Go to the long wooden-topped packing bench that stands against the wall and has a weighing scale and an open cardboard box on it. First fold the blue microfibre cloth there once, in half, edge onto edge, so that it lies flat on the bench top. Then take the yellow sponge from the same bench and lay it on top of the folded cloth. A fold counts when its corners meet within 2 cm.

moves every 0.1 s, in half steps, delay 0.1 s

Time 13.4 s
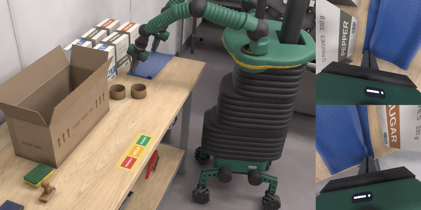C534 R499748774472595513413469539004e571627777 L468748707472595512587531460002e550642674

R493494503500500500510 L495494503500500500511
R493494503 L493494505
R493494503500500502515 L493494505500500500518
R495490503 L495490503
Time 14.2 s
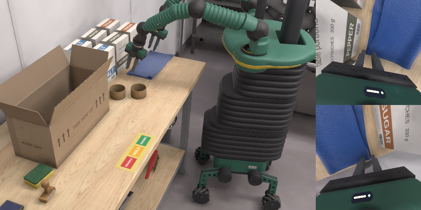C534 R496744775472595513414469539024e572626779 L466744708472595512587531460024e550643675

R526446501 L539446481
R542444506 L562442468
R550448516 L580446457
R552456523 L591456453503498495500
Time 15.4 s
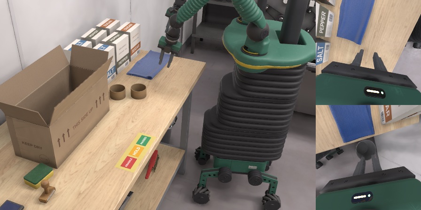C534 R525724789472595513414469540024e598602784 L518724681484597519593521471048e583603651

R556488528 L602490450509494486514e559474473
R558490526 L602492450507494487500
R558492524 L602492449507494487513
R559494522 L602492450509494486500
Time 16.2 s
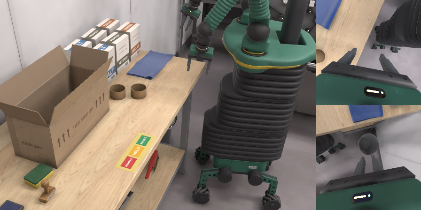C534 R549722798472595513414469540024e615594782 L559722660500595530598506483083e606594645

R542498494 L558496475509494487500
R524498495 L533496486504498491500
R509498498
L502498500500500498500
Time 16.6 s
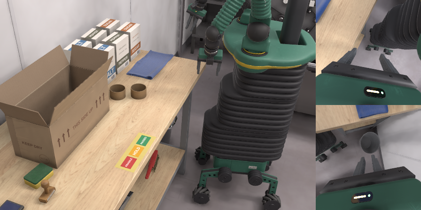C534 R555721797472595514414469540024e618593779 L567722657504594534599500486083e609594645

hold
hold
hold
hold
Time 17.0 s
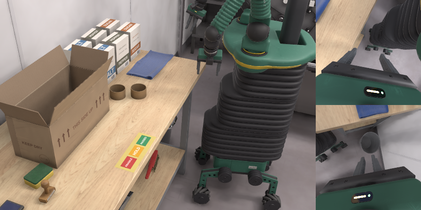C534 R555722797472595514414469540024e618593779 L567722657505594534599500487083e609594644

B500503499
B501508498
B501512497
B501517496
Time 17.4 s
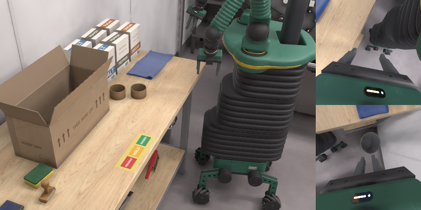C534 R555722795472595513414469541024e618593777 L566721656505594534599500486083e608594642

B502522495
B503527494
B503531492
B504535491
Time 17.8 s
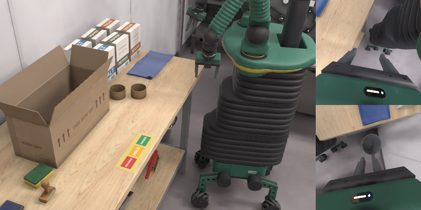C534 R554722785472595514415469542024e616593765 L562722645505594534599500484083e603594630

L501498496 B504539490
B504543489
B505548488
B506551488
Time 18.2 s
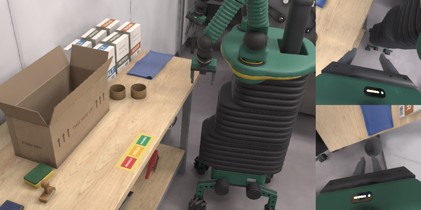C534 R552722770473595515416469545024e613593748 L555721629507594533598500481083e596594613

B506554487
B506558485
B506561485
B507563485
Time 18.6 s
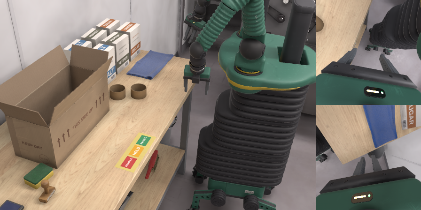C534 R548722748474595516418469549024e609593724 L545722608508594533597500476083e585594590

B507565484
B507567483
B507569483
B508570482
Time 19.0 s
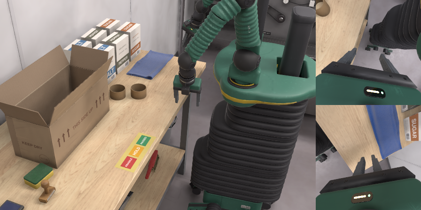C534 R542722724474595517421469553024e602593697 L532722584510594533596500471083e572594564

B508571482
B508572482
B508572482
B508572482
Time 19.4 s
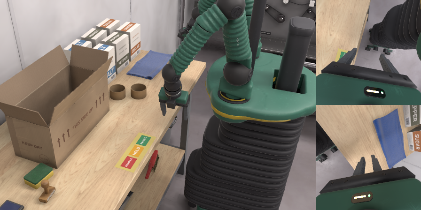C534 R535722698475595519424469557024e593593668 L517722559512594532594500466083e555594538

B508572483
B508571483
B507569482
B507568483
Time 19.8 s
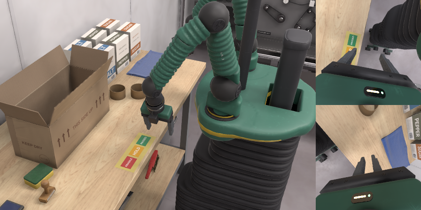C534 R526722673477595520427469561024e582593640 L500722535514594532592500461083e537594512

R504498502 B507567484
B507565484
B507562484
B507560485
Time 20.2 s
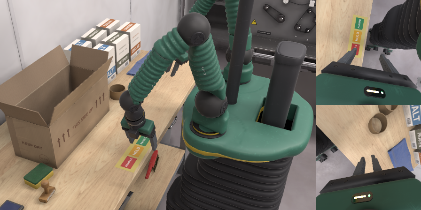C534 R517722650478595522431469565024e571593614 L484722514515594531590500456083e520594489

B506557486
B505553487
B505550488
B505546488
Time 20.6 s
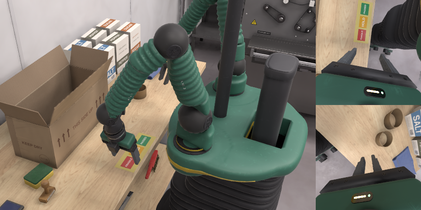C534 R508722632479595523433469568024e561593594 L470722497516594530588500453083e505594471

B505542489
B504539491
B503535492
B503529492
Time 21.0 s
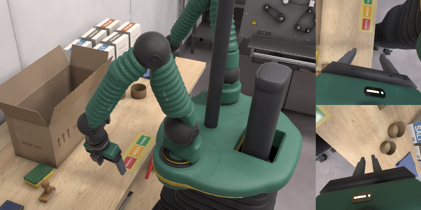C534 R501722619479595523436469570024e553593579 L459722485517594530587500450083e493594458

B503525493
B502521495
B501515497
B501510498
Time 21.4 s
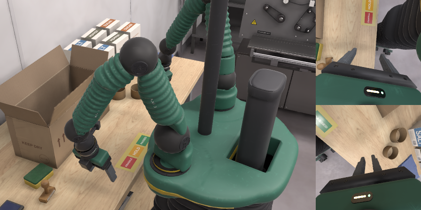C534 R498722612480595524437469571024e549593572 L453722479518594530586500448083e487594451

B501506498
hold
hold
L483496508
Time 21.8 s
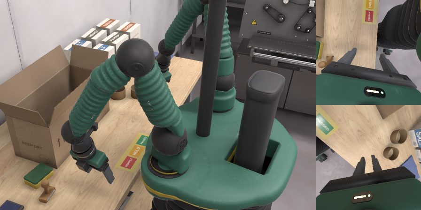C534 R497722611480595524437469571024e548593571 L452722478518594529585500448083e486594450

L458498513
L437500520
L421500523
L412498529
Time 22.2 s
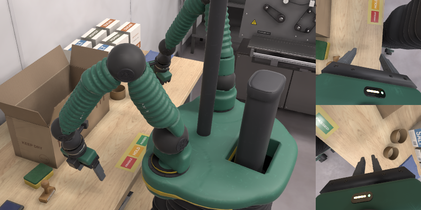C534 R497722611480595524437469571024e548593570 L440722482518594529585500448083e476599447

L407500534
L404502537
L404504539500498502500
L404506539
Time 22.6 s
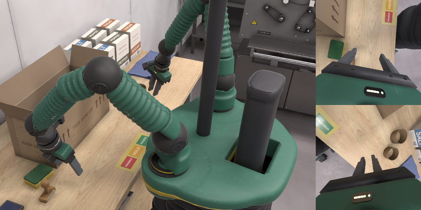C534 R497722611480595524437469571024e548593570 L419723490519594529586499448083e462608448

L406508540
L409514542
L411518543499498504500
L423526541
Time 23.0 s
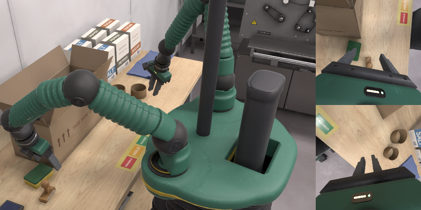C534 R497722611480595524437469571024e548593570 L399726498519594529586499449083e448620453

L438530536
L458534525
L477530515
L491518508
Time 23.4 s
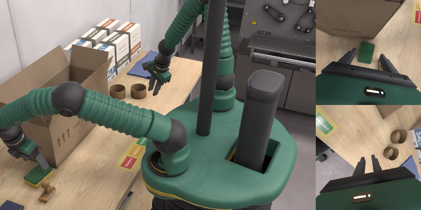C534 R497722611480595524437469571024e548593570 L389734504518594529586499449083e440631458

hold
L502496500
hold
hold
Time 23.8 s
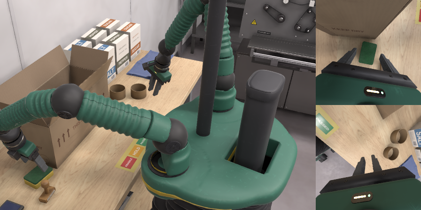C534 R497722611480595524437469571024e548593570 L389735504517594529586500449083e440632458

hold
hold
L502496502
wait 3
L504516501
L506536501
L506550501502500498500
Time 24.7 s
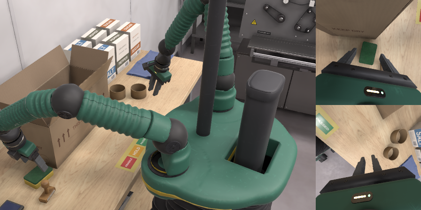C534 R497722611480595524437469571024e548593570 L389738504517594529586500449083e439634459

L504554501502500500493
L504546499500500500500
L504534499
L502516500
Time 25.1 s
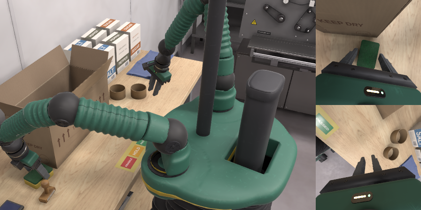C534 R497722611480595524437469571024e548593570 L389748504518594530586499449076e436640459

hold
hold
L504496499500500502476
hold
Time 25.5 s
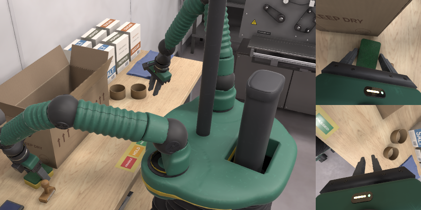C534 R497722611480595524437469571024e548593570 L389750504518594529586500449076e436641459

L502498502
hold
hold
hold
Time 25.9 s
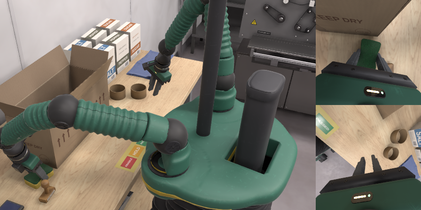C534 R497722611480595524437469571024e548593570 L389750505518594530586500449054e436641459

hold
L502478500
L502456498
L502436498
L503422495
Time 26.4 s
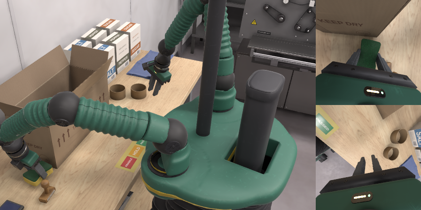C534 R497722611480595524437469571024e548593570 L389743504517594530586500449054e438636458

L508412488
L518408478500500498497
L540422465
L562442456
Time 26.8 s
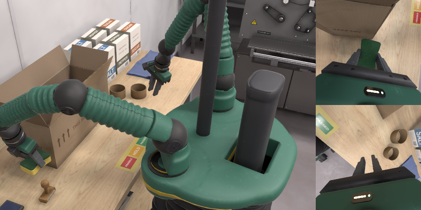C534 R497722611480595524437469571024e548593570 L393725500517594529586500449053e446623455

L580466452500498500500
L591482458500494500496
L598492469500484498509
L594496480502478498500
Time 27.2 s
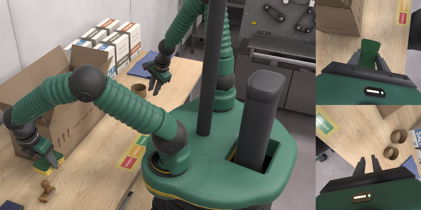C534 R497722611480595524437469571024e548593570 L411721491515594530589501455053e460609449

L560498492502484498500
L524498497
hold
L500500500500500498500
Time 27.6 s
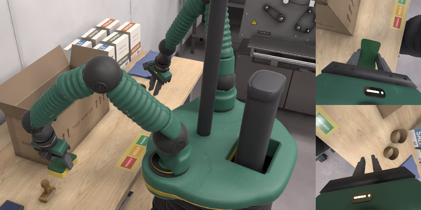C534 R497722611480595524437469571024e548593570 L418721490513594532592500461053e465605448

hold
hold
L531496500500494500493
L560498502500488500500
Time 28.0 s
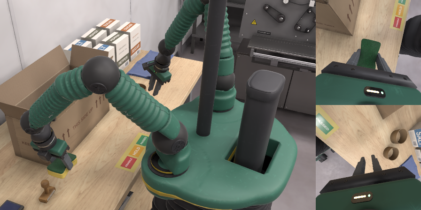C534 R497722611480595524437469571024e548593570 L420721490513594532593500463051e466604448

L581498516500484500500
L590498530500480500500
L586498551500478500490
L578498569500478500490
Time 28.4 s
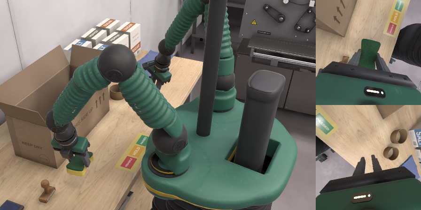C534 R497722611480595524437469571024e548593570 L437722496508594533597500476041e477597453

L563498577500480500507
L537498549
hold
L500496500502500500497
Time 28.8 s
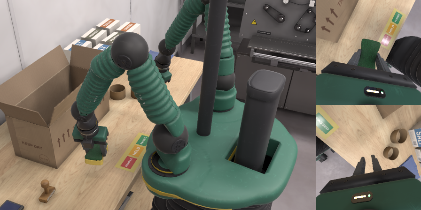C534 R497722612480595523437469571024e548593570 L446722507505594533599500485050e482595458

hold
hold
hold
hold
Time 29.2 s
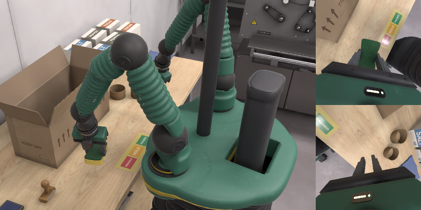C534 R497722611480595524437469571024e548593570 L445722507505594534599500486049e481595458

B500497500
B501491499
B503482499
B504474498
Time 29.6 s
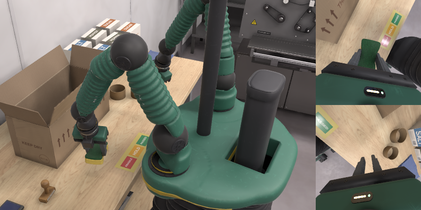C534 R498721614480595524437469571024e550593574 L446722509505594535599500485049e483595462

B505467497
B506461497
B507455497
B507449496
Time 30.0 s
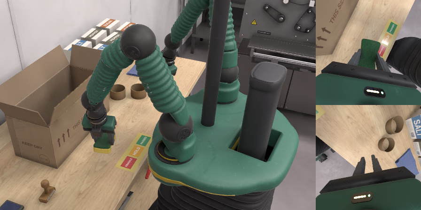C534 R507722632480595524438469572024e558593591 L454722528505594534599500484049e489594479

B508444495
B509440495
B509437495
B509434495
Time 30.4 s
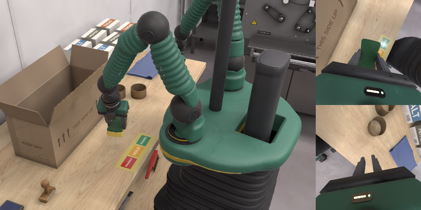C534 R519722657481595524439469573024e569593615 L464722554506594534599500483049e500595505

B510433495
B510432494
B510432494
B510434495
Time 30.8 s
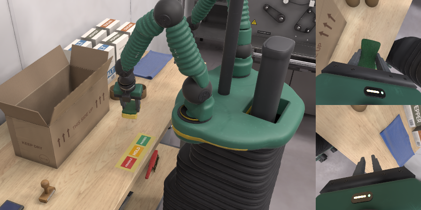C534 R534722686481595524440469574024e583593643 L478722584506594534598500481049e511595534

B509436495
B508438495
B508442496
B508448496
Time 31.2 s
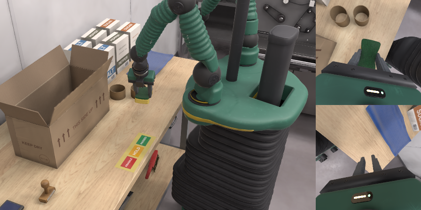C534 R548722713481595524441469575024e597593668 L490722611507594534598500480049e523595560

B507453496
B506459496
B505465497
B504472498
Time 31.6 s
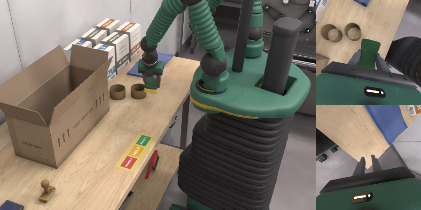C534 R558722730481595524442469576024e606593685 L499722630507594533598500479049e531595578

B503480499
B502488499
hold
hold
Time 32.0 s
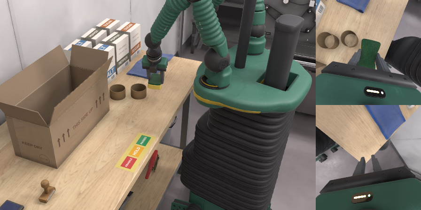C534 R561722736481595525442469576024e609593690 L502721635507594533598500478049e533595583

hold
hold
hold
hold
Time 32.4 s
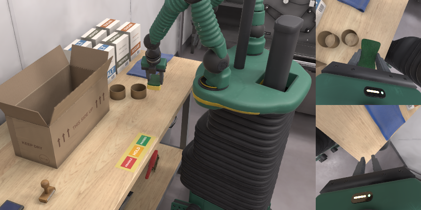C534 R560722735482595525442469575024e609593690 L501722634507594534598500478049e533595583

hold
hold
hold
hold
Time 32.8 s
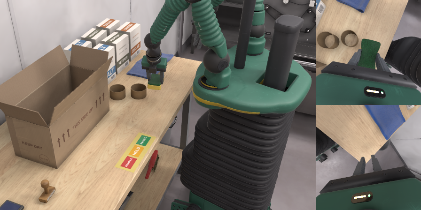C534 R561722735482595525442469576024e609593690 L501722635507594534598500478049e534595584

L502498520
L500498544
L497498563
L497498576
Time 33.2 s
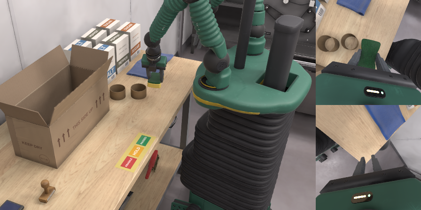C534 R561722735482595525442469576024e609593690 L501722643507594533598500478049e530596587

L497498590
L497498597
L496500601
L496502603
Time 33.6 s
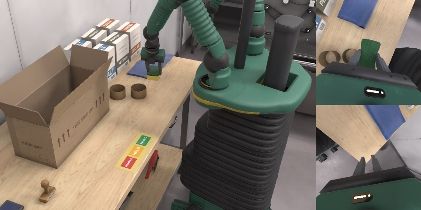C534 R561722735482595525442469576024e609593690 L499722663508594533598500478049e524600598

L496502603
L496504601
L494506602
L494508602
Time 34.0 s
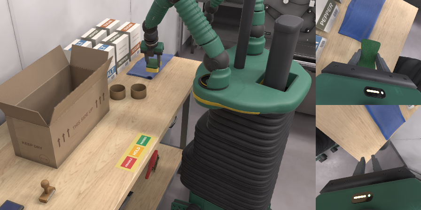C534 R561722735482595525442469576024e609593690 L498724685508594533598499478049e520606612

L495510599
L495514599
L493518600
L493520598
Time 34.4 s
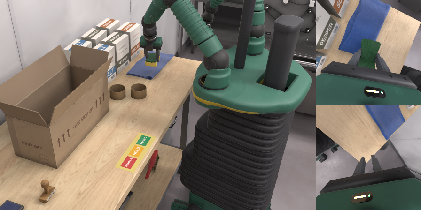C534 R561722735482595525442469576024e609593690 L497728707508594533598499478049e517616627

L494526595
L494532593
L495540585
L494546573
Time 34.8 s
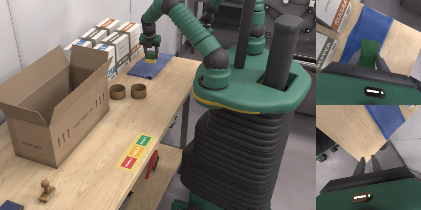C534 R561722735482595525442469576024e609593690 L496735727508594533598499478049e517632642

L495548556
L496544537
L495536518
L496526507
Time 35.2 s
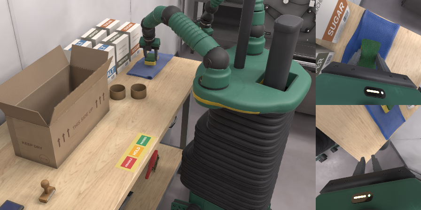C534 R561722736481595525442469576024e609593690 L496745736508594533598500478049e518646649

L498514501
hold
hold
hold
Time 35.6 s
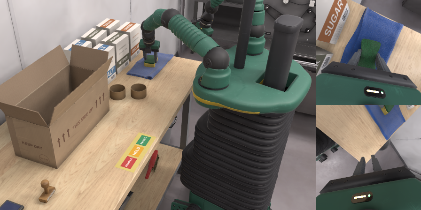C534 R561722735481595525442469576024e609593690 L495747737507594534598500478049e518647650

hold
hold
hold
L499496496
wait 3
L499498498500500500537
hold
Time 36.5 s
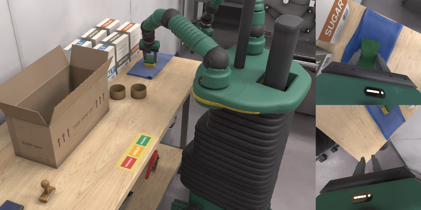C534 R561722735481595525442469576024e609593690 L495747737507594534598500478059e518648649

hold
hold
hold
hold
L502486493
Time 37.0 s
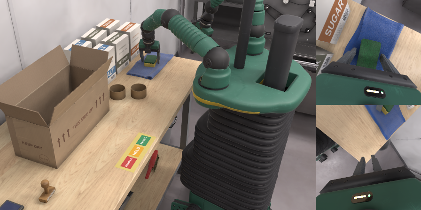C534 R561722735481595525442469576024e609593690 L495747737507594533598500478086e518648650

L501468487
L503448480
L506434471
L514424461
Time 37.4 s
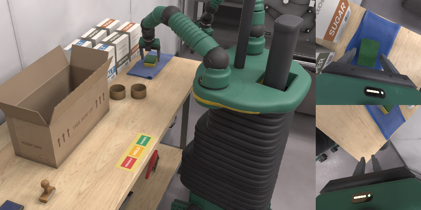C534 R561722736482595525442469576024e609593690 L495740734507594534598500478086e518638646

L520422448
L527428442
L531438441
L531450447
